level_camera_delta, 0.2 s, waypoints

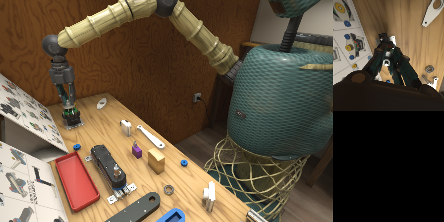R -431 368 724, 0 100 1, 98 0 19, 19. Base. Camera 485, 2 49 87, 100 -4 0

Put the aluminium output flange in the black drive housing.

R501505500500501500481 B500500500
